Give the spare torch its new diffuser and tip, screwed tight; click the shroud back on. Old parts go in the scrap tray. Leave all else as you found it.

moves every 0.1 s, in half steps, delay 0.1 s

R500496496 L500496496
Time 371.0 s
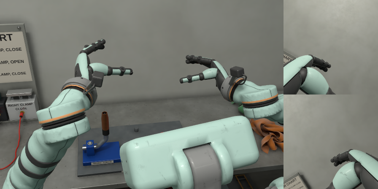C532 R533588424405511528526486595080t513490603i518589604m503589605e631624400 L489569398573507568563532429080t513510603i518411604m503411605e436639354

R502490494 L502490494e494492494
R502474494502500501500e503478495 L503476492502500501500e483472482
R500464493e505464492 L501464491e480458473
R500466493e505462492 L498466492e481462474
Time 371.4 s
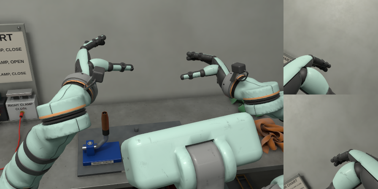C532 R533585424405511528526486595080t513490603i518589604m503589605e631622400 L489565398573507568563533430080t513510603i518411604m503411605e435635353

R499482497 L497482498e484478478
R496496502498500499500 L495498504498500499500e487494487
R496500502
hold
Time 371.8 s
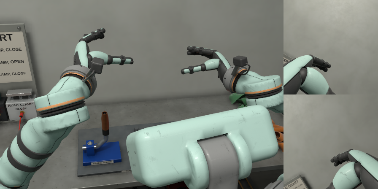C532 R533582424405511528526486595080t513490603i518589604m503589605e632616398 L489563398573507568563532429080t513510603i518411604m503411605e431629348

hold
hold
hold
L493496496503498502500
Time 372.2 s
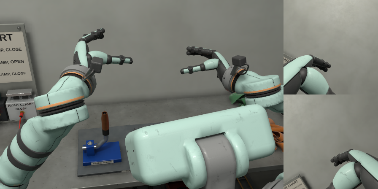C532 R533582424405511528526486595080t513490603i518589604m503589605e632617398 L489562398573507568563532429080t513510603i518411604m503411605e431629348

L486494500507496507500
L477492502510492514500
L467492503513488520500
L458490502519484526500
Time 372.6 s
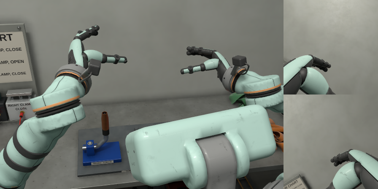C532 R533582424405511528526486595080t513490603i518589604m503589605e632617398 L485562399569508572563541435080t513510603i518411604m503411605e430630347

L451488502522480533500
L442488501525474540500
L433488500528468549500e471518472
L427488498528464556500e470522469
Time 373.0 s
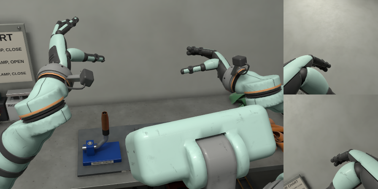C532 R533582424405511528526486595080t513490603i518589604m503589605e632617398 L473560401552512585558568455080t513510603i518411604m503411605e423631341

L421488497528456563500e467520462
L416488491530448572500e464518453
L415490484529442581500e462518447
L414490478526436588500e463516443
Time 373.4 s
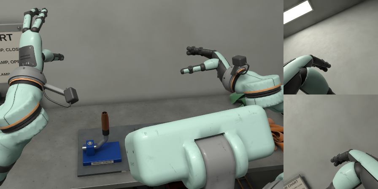C532 R533582424405511528526486595080t513490603i518589604m503589605e632617398 L453558401512508599523597489080t513510603i518411604m503410605e416635333

L415492474524428596500e465516440
L421494468522422602500e468514435
L429496462519418607500e471512431
L439498458517414611500e473510428
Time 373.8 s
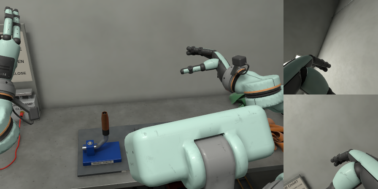C532 R533582424405511528526486595080t513490603i518589604m503589605e632617398 L433556395460478589450586499080t513510603i518411604m503410605e408638319

L449502458516412615500e477506425
L460508455513410620500e480502423
L472518458512412622500e484498421
L483526463512416626500e489494421
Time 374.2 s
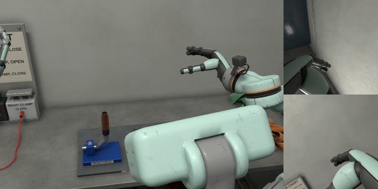C532 R533582424405511528526486595080t513490603i518589604m503589605e632617398 L423556384456426551414520454080t513510603i518411604m503410605e402639301

L494536468508422629500e492488424
L502550475506430627500e497484424
L505562482503438628500
L505570484501448629500
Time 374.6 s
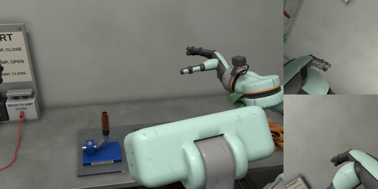C532 R533582424405511528526486595080t513490603i518589604m503589605e632617398 L424566378520409536468459415080t513510603i518411604m503410605e400637283

L502584489497460627500e506474442
L498590489492472623500
L491594485488480616500
L484594480486488607500
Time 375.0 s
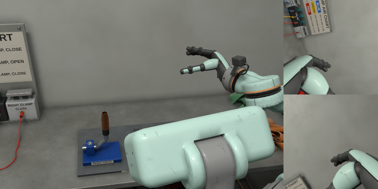C532 R533582424405511528526486595080t513490603i518589604m503589605e632617398 L425587376575460552536459416080t513510603i518411604m503410605e401631269

L480590475481496600500
L475584472479502591500
L473576468477506580500
L474566467477508569500
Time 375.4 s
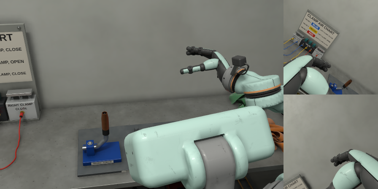C532 R533582424405511528526486595080t513490603i518589604m503589605e632617398 L420610371579527555559486421080t513510603i518411604m503410605e404624260

L474554467479510558500e510476485
L476544470480512549500e506484490
L481532474482510539500e505484496
L485522479486508529500
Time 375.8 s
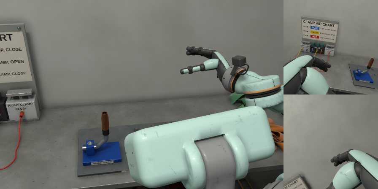C532 R533582424405511528526486595080t513490603i518589604m503589605e632617398 L413624364563565542557498418080t513510603i518411604m503410605e407618256

L491514485491504518500
L497504491495502508500
L502498494
hold
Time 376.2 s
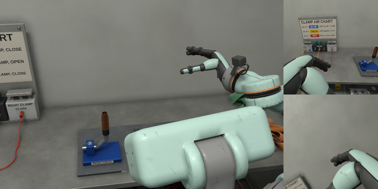C532 R533582424405511528526486595080t513490603i518589604m503589605e632617398 L411627362556574536554500416080t513510603i518411604m503410605e408615255

hold
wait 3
L503494495
hold
hold
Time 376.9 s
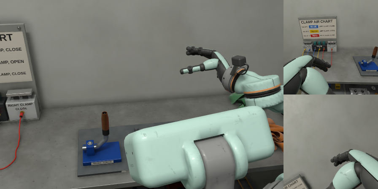C532 R533582424405511528526486595080t513490603i518589604m503589605e632617398 L411626361556574536554500416080t513510603i518411604m503410605e408614255

hold
Lm500502500
Li498500500m500517498
Li496500500m500540486
Li496500500m501547466
Li497500500m502534461
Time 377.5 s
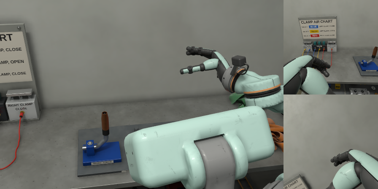C532 R533582424405511528526486595080t513490603i518589604m503589605e632617398 L411627361556574536554500416077t513510603i516411604m503430602e408614255

hold
Lm501503488
Lm500500496
Lm500500498
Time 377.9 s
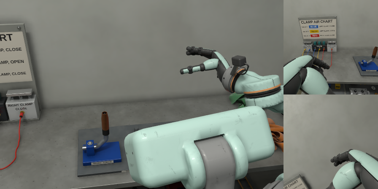C532 R533582424405511528526486595080t513490603i518589604m503589605e632617398 L411627361556574536554500416060t513511603i513411604m505463564e408614255

B504499495
B512496482
B522493466
B531490453
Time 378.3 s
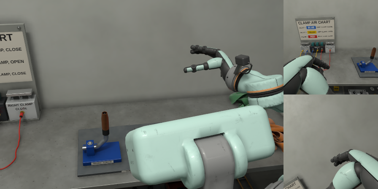C532 R537581426406511532530485594080t513490603i518589604m503589605e634617398 L413626368558574534551500414061t513511603i513411604m505463562e406614261

B538486442
B542484435
B543484432
B543485433
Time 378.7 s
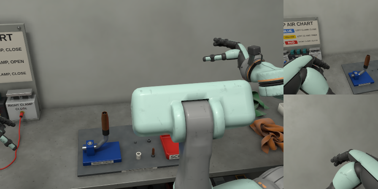C532 R555582444413511548547486587080t513490603i518589604m503589605e645617397 L423627409563574522534499406061t513511603i513411604m505463562e397615300

B539486439
B533488449
B525491462
B515495477
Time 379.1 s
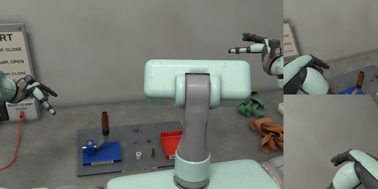C532 R576582455423511563561486578080t513490603i518589604m503589605e656617392 L440627444566574511517499402061t513511603i513411604m505463562e395614343

B506498491
hold
hold
hold
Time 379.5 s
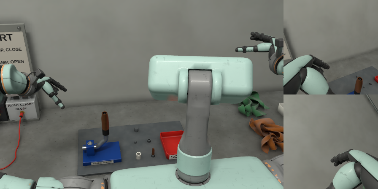C532 R579582455425511565563486576080t513490603i518589604m503589605e659617391 L443626448566574510515500401061t513511603i513411604m505463562e396614352

hold
hold
hold
hold
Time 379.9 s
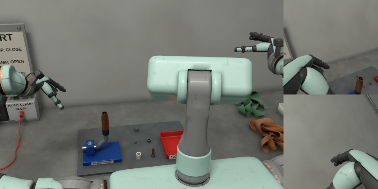C532 R579582456425511565563486576080t513490603i518589604m503589605e659617391 L443627449566574509515499401061t513511603i513411604m505463562e396614353

hold
hold
hold
R502502504
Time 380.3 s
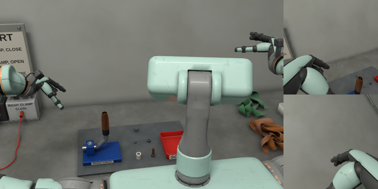C532 R579582455425511565563486576080t513490603i518589604m503589605e659617391 L443626448566574510515500401061t513511603i513411604m505463562e396614353

R502508511496498500500e498510511
R499516521493494500500e499518516
R493528529490490501500e494524525
R485538538487488499500e490530538
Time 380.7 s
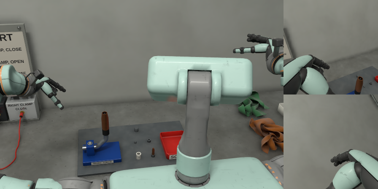C532 R579585459423514562561489579080t513490603i518589604m503589605e659619393 L443626448566574510515500401061t513511603i513411604m505463562e396614353

R472546544483484496500e488532549
R455554545483478494500e480536556
R436562544484472492500e471534564
R414564538486466489500e462528571
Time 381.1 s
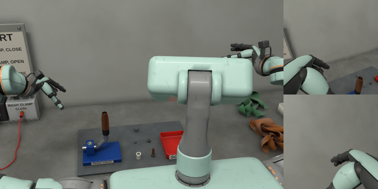C532 R572596468417522551551496586080t513490603i518589604m503589605e656626403 L443627448566574510515500401061t513511603i513411604m505463562e396614353

R398566525486464484500e455518573
R388568511489462481500e446504572
R384568499492462476500e443498570
R389564488496464473500e443490563
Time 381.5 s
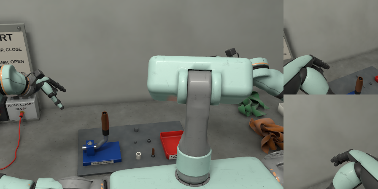C532 R550612474410536524526502596080t513490603i518589604m503590605e646629419 L443627448566574510515499401061t513511603i513411604m505463562e396614353

R400560481499466476500e445482553
R416554479501470477500e451478542
R435544479501476479500e457480534
R457532482501482484500e469484523
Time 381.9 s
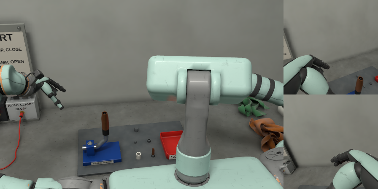C532 R526628470417555499499501600080t513490603i518589604m503590605e633626432 L442627448566574510515499401061t513511603i513411604m505463562e396614352

R475520487502488489500e479492515
R490508494e491496506
Re496500502
hold
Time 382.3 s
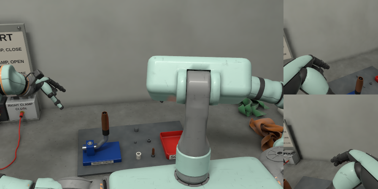C532 R520632468421561494492500600080t513490603i518589604m503590605e629623435 L442626448566574510515500401061t513511603i513411604m505463562e396614352

hold
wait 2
R502496497
R505494496
hold
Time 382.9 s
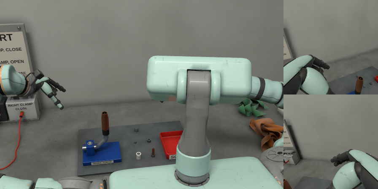C532 R521632468421561494492500600080t513490603i518589604m503590605e629623435 L442627448566574510515500401061t513511603i513411604m505463562e396614352

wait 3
Ri499500500m500493500
Ri497500500m500475495
Ri496500500m501455478
Ri496500500m502457461
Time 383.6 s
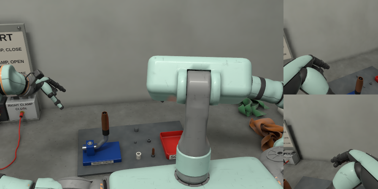C532 R521632468421561494492500600080t513490603i517589604m503580605e629623435 L442627448566574510515500401061t513511603i513411604m505463562e396614352

Rm500474464
Rm500492481
Rm501498492
hold
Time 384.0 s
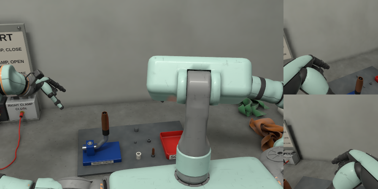C532 R521632468421561494492500600060t513489603i513588604m504537566e629623435 L442627448566574510515500401061t513511603i513411604m505463562e396614352

R495500497t500503501i500497501
R474510495t500508501i500491501
R451522495t500511501i500488501
R433530493t500512501i500490500
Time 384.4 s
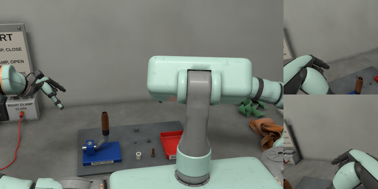C532 R518633467421561494492500600055t513492604i513584606m505537563e627624437 L443626448566574510515500401061t513511603i513411604m505463562e396614352

R425534490t500511500
R424536489t500504500i500501499
R424534489t500503500i500497500
R424534489t500500499i500499500
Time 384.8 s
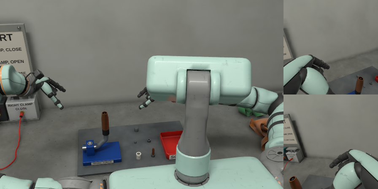C532 R504640466421561493492500600037t513505605i513574606m505537563e611631444 L442627449566574510515499401061t513511603i513411604m505463562e396614352

R425534490t501515499i501485499m500500498
R436530492t500501500i500499500m499500500
R449522494t500512499i500489499m500500499
R474512495500500500500t499495500i499505500m500500501
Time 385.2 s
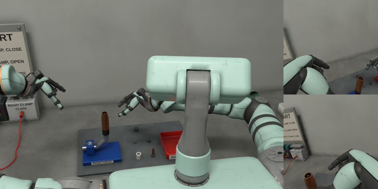C532 R485649465421561493492500600025t513513604i513565605m505537562e595638447 L442627448566574510515500401061t513511603i513411604m505463562e396614352

hold
hold
hold
R492508497t500503500i500497500
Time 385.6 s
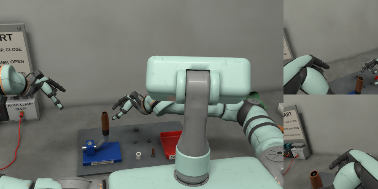C532 R482651464421561493492500600031t512509604i512570605m505537562e591639447 L442626448566574510515500401061t513511603i513411604m505463562e396614352

R479518496t501512499i501490499m500500499
R476522497t500503500i500498500m499500500e475510498
R477522495t501510499i501491499m500500499
R482518495t500497500i500503500m500500501
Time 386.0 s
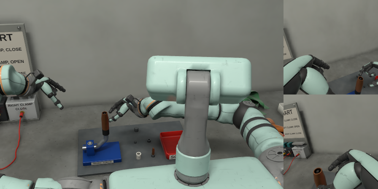C532 R478655464421561493492501600022t513515604i513564605m505537562e588641447 L442627448566574510515499401061t513511603i513411604m505463562e396614352

R486512496
R492504497
R499500497
hold
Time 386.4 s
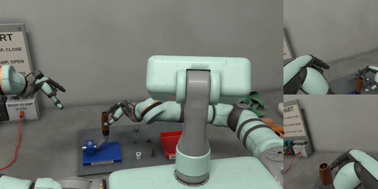C532 R474658464421561493492500600025t513513604i513566605m505537563e584643447 L442627448566574510515500401061t513511603i513411604m505463562e396614352

hold
Rt500503500i500498500
Rt500505500i500495500
R503496499
Rt500504500i500496500
Rt500504500i500496500
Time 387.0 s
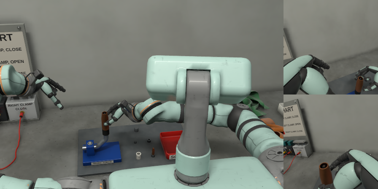C532 R474658464421561493492500600020t513516604i513563605m505537563e584643446 L442627448566574510515500401061t513511603i513411604m505463562e396614352

R501498498i500496500
Rt500503500i500496500
Rt500503500i500496500
Rt500503500i500496500
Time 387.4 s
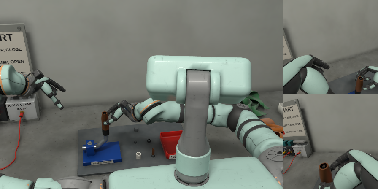C532 R474658464421561493492500600015t513520604i513559605m505537563e584643446 L442627448566574510515500401061t513511603i513411604m505463562e396614352

Rt500503500i500498500
Rt500505499i500494499m500500499
Rt501518495i502482494m500500497
Rt503530487i505470486
Rt504532485i506468484m500500497
Rt504533484i507468483m500500497
R504490498
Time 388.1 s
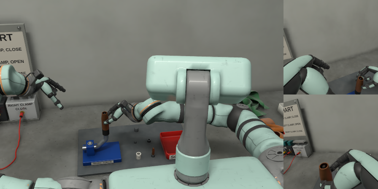C532 R474658464421561493492500600009t513524604i513555605m505537560e584643446 L442627448566574510515500401061t513511603i513411604m505463562e396614352

R503486499m500500497
R501484498
R501480498
R501478498i506468484m500500498
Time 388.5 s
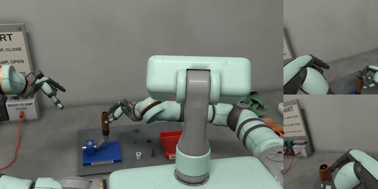C532 R474657464421561493492501600008t510524604i513555605m505537556e584643447 L442627449566574510515499401061t513511603i513411604m505463562e396614352

R499478497
hold
Rt509531485i506470484m500501498
hold
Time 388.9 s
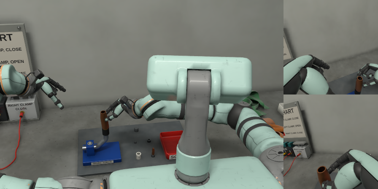C532 R474655464421561493492500600007t509526603i513553605m505537555e584641447 L442626448566574510515500401061t513511603i513411604m505463562e396614352

hold
R499496497
R500500496
hold
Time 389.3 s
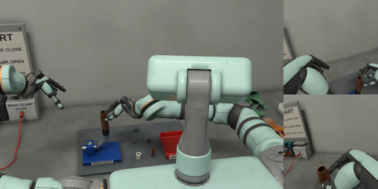C532 R474655464421561493492500600007t510525603i513553605m505538553e584641447 L442626449566574510515500401061t513511603i513411604m505463562e396614352

R499498497
hold
Rt509531485
Rt507524490i504476490
Rt502509498i501492498
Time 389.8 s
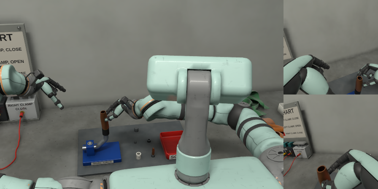C532 R474655464421561493492500600007t510525603i513553605m505538553e584641447 L442627448566574510515500401061t513511603i513411604m505463562e396614352

Rt499500500i499500500
Rt500499500i499501500
Rt500499500i500501500
Rt501498500i500501500
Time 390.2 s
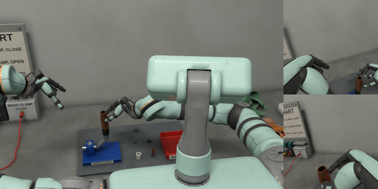C532 R474655464421561493492500600010t509523604i513556605m505538553e584641447 L442627448566574510515500401061t513511603i513411604m505463562e396614352

Rt501493500i500505500m500500501
Rt503487500i500512500m500499505
Rt502490501m500500505
Rt502495501i500505500m500500505
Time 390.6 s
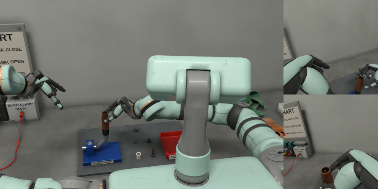C532 R474655464421561493492500600019t511517604i513561605m505537554e584642447 L442627448566574510515500401061t513511603i513411604m505463562e396614352

Rt501499500m500500505
hold
R503498499
R501508498m500500501
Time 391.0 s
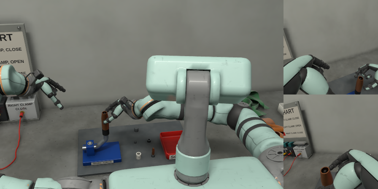C532 R474655464421561493492500600027t512512604i513567605m505537561e584642447 L442627448566574510515500401061t513511603i513411604m505463562e396614352

R498516496
R499510497
hold
R502498497
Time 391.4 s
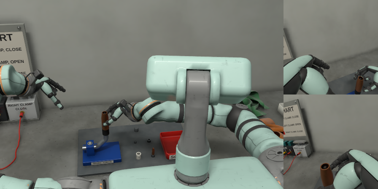C532 R473658464421561493492500600027t513512604i513567605m505537562e583644446 L442627448566574510515500401061t513511603i513411604m505463562e396614352

R502498497
Rt500503500i500497500
Rt500505500i500495500
R501498498i500495500
Rt500504500i500495500
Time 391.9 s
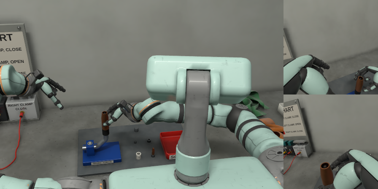C532 R473658464421561493492500600022t513515604i513563605m505537562e583644446 L442627448566574510515500401061t513511603i513411604m505463562e396614352

Rt500504500i500495500
Ri500494500
Rt500503500i500494500
Rt500503500i500494500
